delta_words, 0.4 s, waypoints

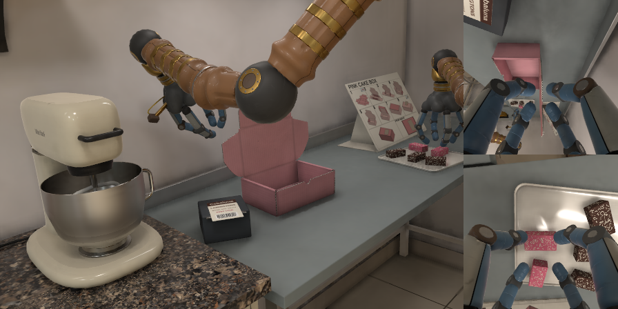R 732 428 1483, -1 100 0, -99 -1 15, 66, tips 0 -43 178, 42 0 178, 0 43 178, -42 0 178. L -78 238 1136, 46 82 34, -89 41 22, 32, tips 0 26 179, 25 0 179, 0 -26 179, -25 0 179. Base. Camera 1351, -2 27 96, 100 8 0

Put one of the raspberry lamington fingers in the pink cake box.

R right 1 down 34 near 2 tipaway 0 close 1t500500501i501500501m500501501r499500501 L near 1 close 1t500500500i500500500m500500500r500500500
